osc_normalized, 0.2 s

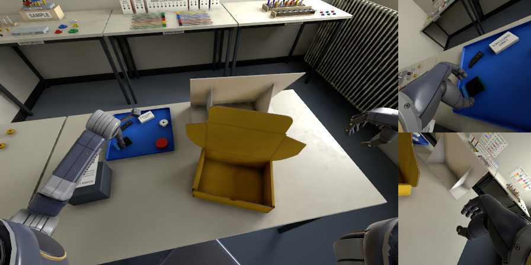R 410 -477 1051, 8 4 -100, 90 42 9, 32, tips 15 23 124, 21 70 125, 4 70 125, -12 71 122, -27 73 109. L 515 330 894, 0 0 -100, -77 -64 0, 56, tips 15 -13 125, 23 -84 125, 6 -85 125, -10 -40 66, -21 -39 59. Base. Head 0 52. Camera 108 -1 1460, 62 0 -79, 0 -100 0

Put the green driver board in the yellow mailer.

[-0.001, -0.002, -0.001, 0.000, 0.000, 0.000, 0.35, 0.000, 0.000, 0.000, 0.000, 0.000, 0.000, 0.000, 0.000, 0.000, 0.000, 0.000, 0.000, 0.000, 0.000, 0.000, 0.003, -0.005, -0.112, -0.013, 0.004, 0.010, -0.28, 0.000, 0.000, 0.000, 0.000, 0.000, 0.000, 0.000, 0.000, 0.000, 0.000, 0.000, 0.000, 0.004, -0.001, 0.006, 0.000, 0.000, 0.000, 0.000, 0.000]
